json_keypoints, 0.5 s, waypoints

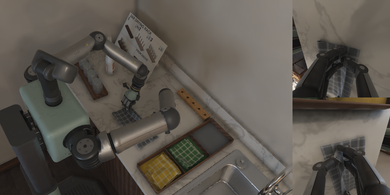R 503 -125 936, -37 3 -93, -93 1 37, 0, tips 0 -7 145, 23 -4 145, 0 10 149, -23 0 145. L 497 114 933, -38 -3 -92, 92 0 -38, 0, tips 0 5 146, 23 1 146, 0 -11 149, -23 2 146. Base. Camera -126 -766 2320, 42 49 -76, 81 -59 8
{"right": {"points": [547.3, -128.4, 1047.1, 511.8, -125.0, 932.0, 493.3, -124.8, 939.5], "thumb": [0.0, -7.2, 145.0], "index": [23.0, -3.5, 144.8], "middle": [0.0, 10.4, 148.6], "ring": [-23.0, 0.4, 145.4]}, "left": {"points": [542.9, 116.8, 1044.2, 506.4, 113.5, 929.4, 487.9, 113.5, 937.1], "thumb": [0.0, 5.0, 145.7], "index": [23.0, 0.9, 145.8], "middle": [0.0, -10.6, 149.5], "ring": [-23.0, 1.7, 145.8]}, "base": [0.0, 0.0, 0.000]}

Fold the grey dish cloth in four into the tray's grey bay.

{"right": {"points": [552.5, -129.8, 1047.8, 541.8, -126.0, 923.1, 475.4, -125.6, 949.2], "thumb": [0.0, -37.9, 145.0], "index": [23.0, 35.3, 147.2], "middle": [0.0, 34.5, 146.5], "ring": [-23.0, 33.1, 146.6]}, "left": {"points": [553.7, 116.6, 1044.8, 540.9, 113.9, 920.5, 476.0, 113.9, 946.9], "thumb": [0.0, 35.8, 144.8], "index": [23.0, -33.8, 146.4], "middle": [0.0, -33.6, 146.6], "ring": [-23.0, -32.3, 146.2]}, "base": [0.0, -0.1, 0.000]}
